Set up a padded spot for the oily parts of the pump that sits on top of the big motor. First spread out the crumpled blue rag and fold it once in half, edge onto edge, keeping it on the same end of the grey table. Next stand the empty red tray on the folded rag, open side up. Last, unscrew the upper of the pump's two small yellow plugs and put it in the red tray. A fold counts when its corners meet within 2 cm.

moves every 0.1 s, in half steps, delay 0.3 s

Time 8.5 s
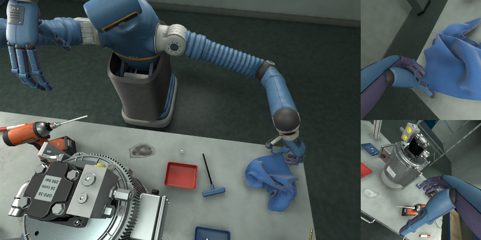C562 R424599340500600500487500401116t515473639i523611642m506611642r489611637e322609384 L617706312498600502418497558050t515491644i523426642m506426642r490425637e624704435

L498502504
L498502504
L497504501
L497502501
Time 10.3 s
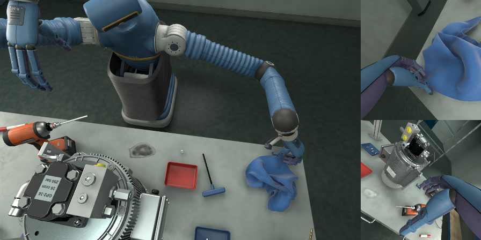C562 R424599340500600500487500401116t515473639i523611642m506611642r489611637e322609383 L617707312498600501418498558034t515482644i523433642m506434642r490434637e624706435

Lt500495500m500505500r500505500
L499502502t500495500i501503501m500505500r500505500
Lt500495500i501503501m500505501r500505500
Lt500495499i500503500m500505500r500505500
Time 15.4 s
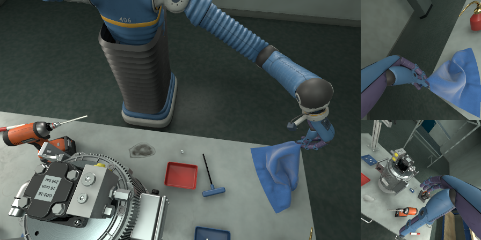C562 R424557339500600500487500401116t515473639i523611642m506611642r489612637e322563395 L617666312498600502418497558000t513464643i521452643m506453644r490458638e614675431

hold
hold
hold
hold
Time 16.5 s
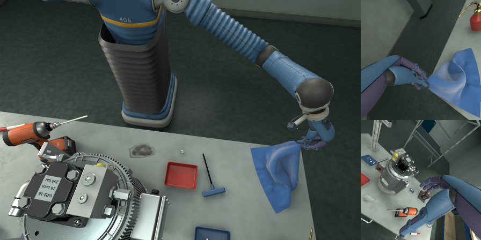C562 R424557339500600500487500401116t515473639i523611642m506611642r489612637e322563395 L617666312498600502418497558000t514464643i522452643m506453644r490458638e614675431

hold
hold
hold
hold
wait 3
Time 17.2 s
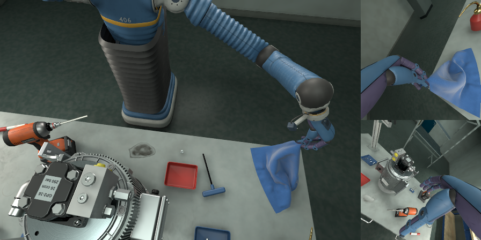C562 R424557339500600500487500401116t515473639i523611642m506611642r489612637e322563395 L617666312498600502418497558000t513464643i522452643m506453644r490458638e614675431

hold
R511514505496504494500t500503501i500497500m500497500r500497500e498496504 L491480500500498500500
R525532507492510488500t500506502i500493500m500493500r500493500e492486514 L484462497498494499500
R538552509490514482500t500508502i500491500m500491500r500491500e488480521 L476442495498490499500e497472468
R548568506487518476500t500509501i500490500m500490500r500490500e492496507 L469430495498488499500e507446470
R556578508487520472500t500509502i500490500m500490500r500490500 L468424494499486497500e513428473
R558580507487520472500t500508502i500490500m500489500r500489500 L467424491499486497500e509428471
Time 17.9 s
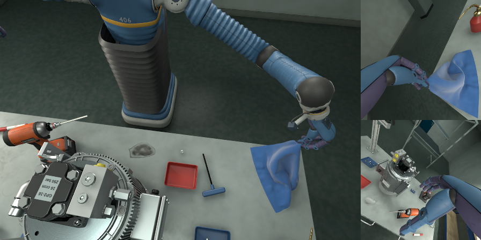C562 R426559339503600498485499401116t515475639i523609642m506609642r489610637e320561397 L616664312498600502418497557000t513464643i522453643m506453644r490458638e614674428

R554572507488518474500t500511501i500490500m500489500r500489500 L468432494500488500500e501444470
R547562508488516479500i500489500m500489500r500489500 L469442495498490499500e499454473
R542554510489514482500t500505499i500489500m500490500r500490500 L469448495497490501500e505444485
R536548508490514482500t500504500i500489500m500490500r500490500 L472456498497492501500e510436493
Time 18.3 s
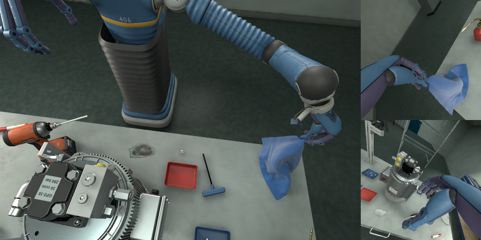C562 R439576340521597486470493405092t515487642i523594642m506594642r490594637e319563396 L610648310499600501412499548000t513464643i522453643m506453644r490458638e616660423

R531540505492512483500t500506498i500495500m500495500r500495500 L474458499498492499500e510434498
R530538507493510486500t500508499i500495500m500495500r500495500 L474466499498492499500e506440496
R528536506492510488500t500506501i500496500m500496500r500496500 L475466497497492501500e505440498
R529536504492510488500t500505501i500497500 L474468499497492503500e504444500
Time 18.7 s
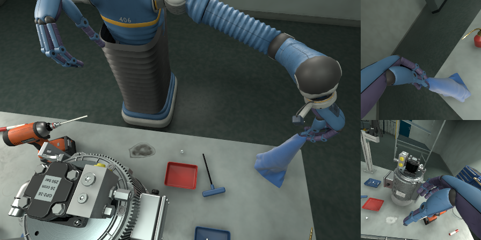C562 R450589340532592476458491410071t515494644i523580642m506580642r490581637e322568392 L604638308500600500409500541000t513464643i522453643m506453644r490458638e617647419

R529536504494508489500t500505501 L472468498495492502500e500450496
R530536507494508489500 L470468499495490502500e497450492
R530534507492510488500t500504500 L468466498495490502500e499446497
R530540507492510488500t500504501i500497500m500498500 L468470498495490502500e495448491
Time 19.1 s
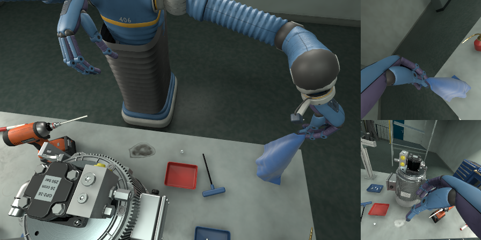C562 R456597340539587468450491414057t515503643i523574642m506575642r490575637e325572388 L599632307500600499407500535000t513464643i522452643m506453645r490458638e618634419

R531536505492508488500t499500500i500499500m500499500 L466470498495490502500e495450491
R531536505494508489500t500501500i500501500m500501500 L463470499495490502500
R532540508494510489500i500502500m500501500 L463472499495490502500m499515492
R534538507492510488500t500501500i500501500 L461472498497488503500
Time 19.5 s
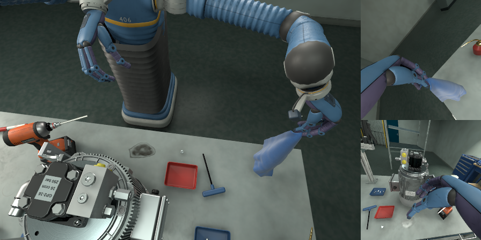C562 R464606341544581462444491418051t515508644i523573642m506574642r490575637e331575383 L592626306499600495404500528000t513463643i522453643m506453645r490458638e618623419

R537544506491512485500 L456468500495486502500e486418496
R542550508490512482500 L450464499493486501500e483416494
R547554508490514482500 L444462498492484503500e480426491
R552562506489516480500e575540466 L440460497492482503500e473426483
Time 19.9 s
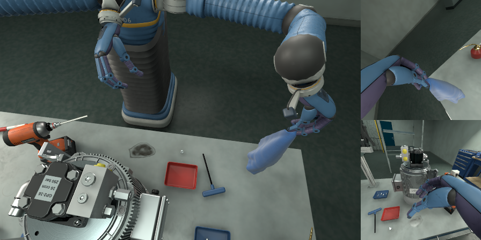C562 R471614341548575455438493422050t515509644i523574642m506574642r490575637e338579379 L585622305498600492402500521000t513463643i522453643m506453645r490458638e616614416

R558566507488516479500e583510477 L436458495492482503500e467424480
R549556509490512482500e573502485 L446462497494486504500e471440482
R533538509492510488500e554512487 L462472500497490503500e478460486
R515518505 L479484502497494501500e485478489
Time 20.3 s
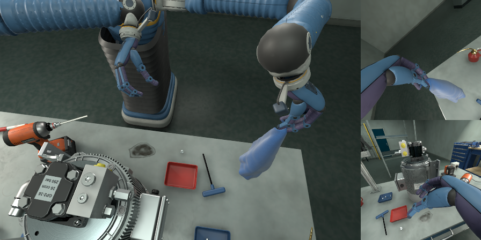C562 R481626342552565445429497429050t515509644i523574642m506574642r490575637e350586372 L574615304498599486400499509000t513463643i522453643m506453645r490458638e612597415

hold
hold
hold
hold
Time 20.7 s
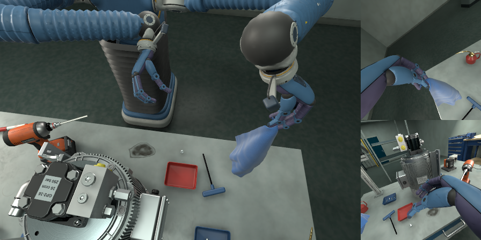C562 R490635342554557438424500435050t515509644i523574642m506574642r490575637e362587370 L566609303498598482400498501000t513463643i522453643m506453645r490458638e608587413

hold
hold
R497494503 L496496500
hold
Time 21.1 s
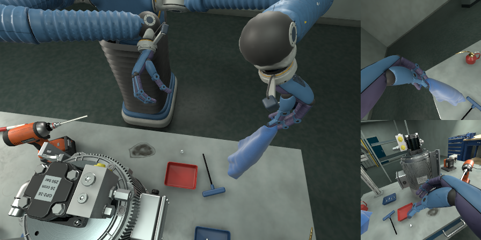C562 R490635342553557438424500435050t515509644i523574642m506574642r490575637e362587370 L566609303498598482400498501000t513463643i522453643m506453645r490458638e608587413

R497494503
hold
hold
hold
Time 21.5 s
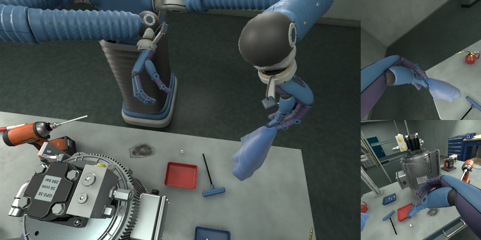C562 R489634342553557438424500435050t515509644i523574642m506574642r490575637e361587370 L565610302497598482400498501000t512463643i522453643m506453645r490458638e607587413

hold
hold
hold
hold
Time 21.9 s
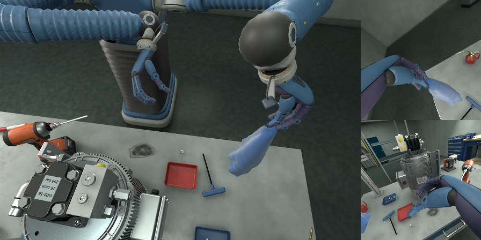C562 R489634342553557438424500435050t515509644i523574642m506574642r490575637e361587370 L565610302497598482400498501000t512463643i522453643m506453645r490458638e607587413

hold
hold
hold
hold
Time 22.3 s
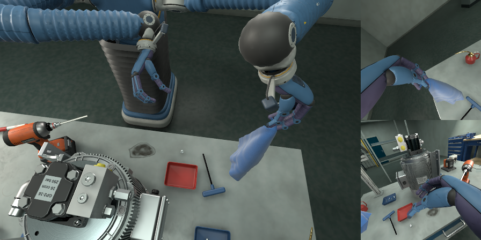C562 R489634342553557438424500435050t515509644i523574642m506574642r490575637e361587370 L565610302497598482400498501000t512463643i522453643m506453645r490458638e607587413

hold
hold
hold
hold
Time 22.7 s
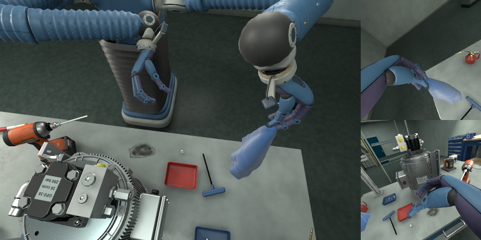C562 R489634342553557438424500435050t515509644i523574642m506574642r490575637e361587370 L565610302497598482400498501000t512463643i522453643m506452645r490458638e607587413

hold
hold
hold
hold
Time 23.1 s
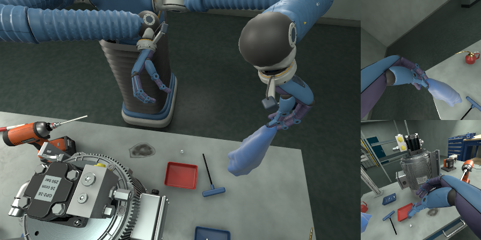C562 R489634342553557438424500435050t515509644i523574642m506574642r490575637e361587370 L565610302497598482400498501000t512463643i522453643m506452645r490458638e607587413

hold
hold
hold
hold
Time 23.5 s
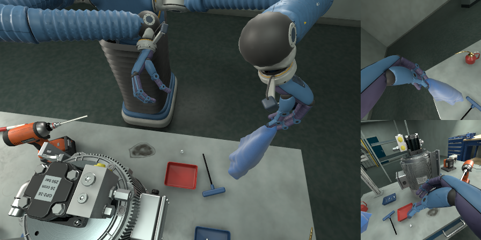C562 R489634342553557438424500435050t515509644i523574642m506574642r490575637e361587370 L565610302497598482400498501000t512463643i522453643m506452645r490458638e607587413

hold
hold
hold
hold
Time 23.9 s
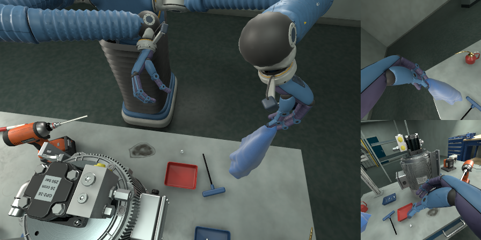C562 R489634342553557438424500435050t515509644i523574642m506574642r490575637e361587370 L565610302497598482400498501000t512463643i522453643m506452645r490458638e607587413

hold
hold
hold
hold
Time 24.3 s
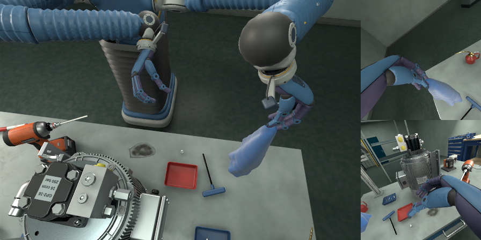C562 R489634342553557438424500435050t515509644i523574642m506574642r490575637e361587370 L565610302497598482400498501000t512463643i522453643m506452645r490458638e607587413

hold
hold
hold
hold
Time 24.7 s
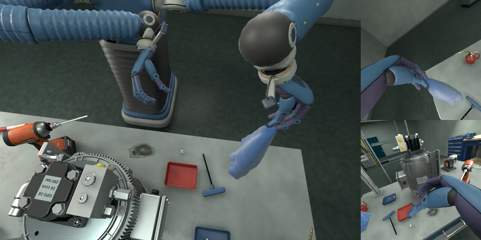C562 R489634342553557438424500435050t515509644i523574642m506574642r490575637e361587370 L565610302497598482400498501000t512463643i522453643m506452645r490458638e607587413

hold
hold
hold
Li497518491
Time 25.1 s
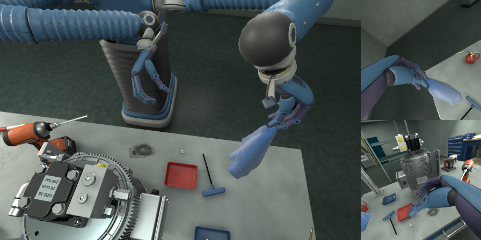C562 R489634342553557438424500435050t515509644i523574642m506574642r490575637e361587370 L565610302497598482400498501000t512463643i522453643m506452645r490458638e607587413

hold
hold
Lt505468493i492512493
hold
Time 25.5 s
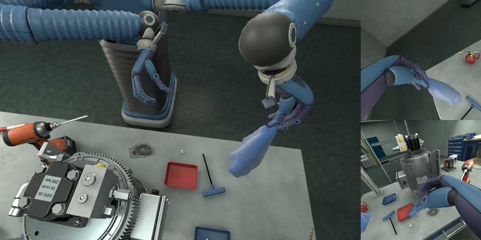C562 R489634342553557438424500435050t515509644i523574642m506574642r490575637e361587370 L565610302497598482400498501000t513463643i524454643m506452645r490458638e607587413

hold
Li493514493
hold
Li495516492
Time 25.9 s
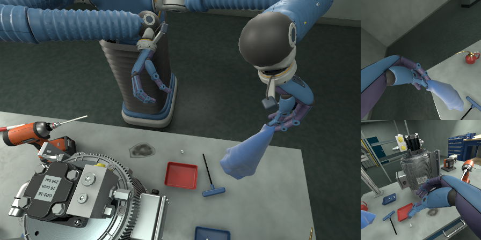C562 R489634342553557438424500435050t515509644i523574642m506574642r490575637e361587370 L565610302497598482400498501000t512463643i525457642m506452645r490458638e607587413

Lt508469494
hold
hold
hold
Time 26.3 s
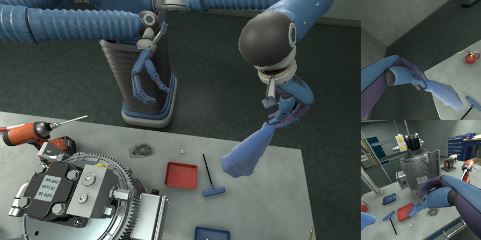C562 R489634342553557438424500435050t515509644i523574642m506574642r490575637e361587370 L565610302497598482400498501000t507462642i518455643m506450647r490458638e607587413

hold
hold
hold
hold
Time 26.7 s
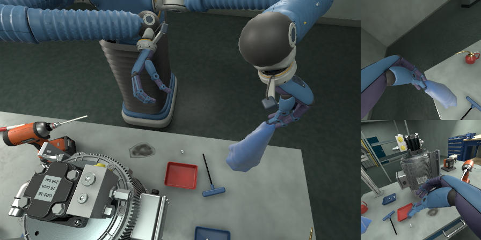C562 R489634342553557438424500435050t515509644i523574642m506574642r490575637e361587370 L565610302497598482400498501000t505462642i516455643m506450647r490458638e607587413

hold
hold
hold
hold
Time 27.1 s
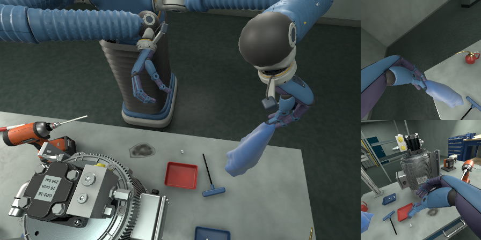C562 R489634342553557438424500435050t515509644i523574642m506574642r490575637e361587370 L565610302497598482400498501000t505462642i516455643m506450647r490458638e607587413

hold
hold
hold
hold
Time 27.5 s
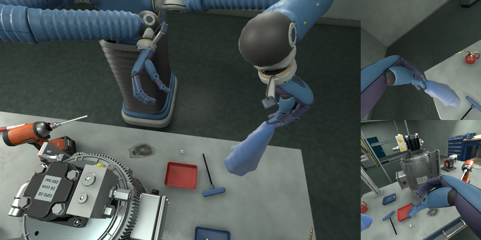C562 R489634342553557438424500435050t515509644i523574642m506574642r490575637e361587370 L565610302497598482400498501000t505462642i516455643m506450647r490458638e607587413

hold
hold
hold
hold
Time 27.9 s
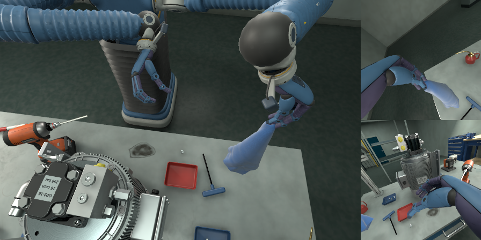C562 R489634342553557438424500435050t515509644i523574642m506574642r490575637e361587370 L565610302497598482400498501000t505462642i516455643m506450647r490458638e607587413

hold
hold
hold
hold
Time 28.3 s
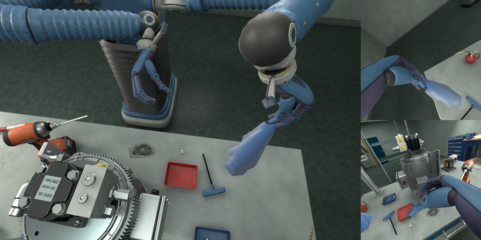C562 R489634342553557438424500435050t515509644i523574642m506574642r490575637e361587370 L565610302497598482400498501000t505462642i516455643m506450647r490458638e607587413

hold
hold
hold
hold
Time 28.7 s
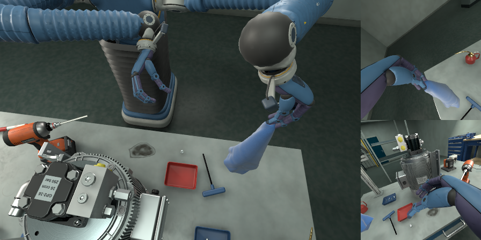C562 R489634342553557438424500435050t515509644i523574642m506574642r490575637e361587370 L565610302497598482400498501000t505462642i516455643m506450647r490458638e607587413

hold
hold
hold
hold
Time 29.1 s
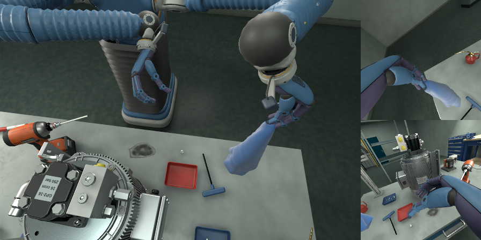C562 R489634342553557438424500435050t515509644i523574642m506574642r490575637e361587370 L565610302497598482400498501000t505462642i516455643m506450647r490458638e607587413

hold
hold
hold
hold
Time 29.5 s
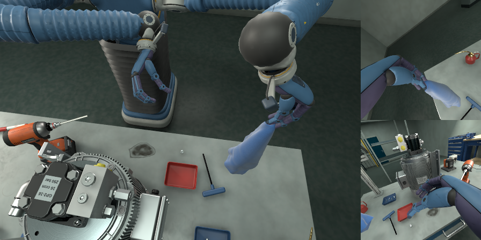C562 R489634342553557438424500435050t515509644i523574642m506574642r490575637e361587370 L565610302497598482400498501000t505462642i516455643m506450647r490458638e607587413

hold
hold
hold
hold
